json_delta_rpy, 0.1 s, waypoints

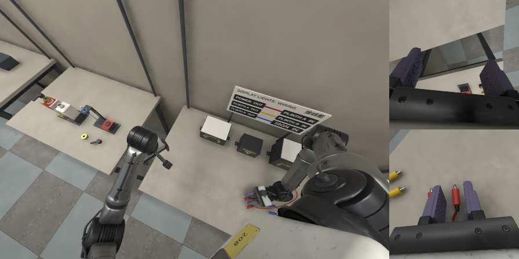R 26 -267 842, 34 80 -49, 92 -40 0, 31. L 449 -4 1093, 0 0 -100, 0 100 0, 94. Base. Camera 209 -37 1699, 35 -26 -90, -60 -80 0

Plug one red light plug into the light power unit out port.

{"right": {"position": {"x": 0.3, "y": 0.0, "z": -0.8}, "rotation": {"roll": -0.2, "pitch": 0.5, "yaw": -0.8}, "grip": 0.00}, "left": {"position": {"x": -0.1, "y": 0.3, "z": 0.2}}, "base": {"forward": 0.1, "left": 0.1, "turn_left": 0.0}}
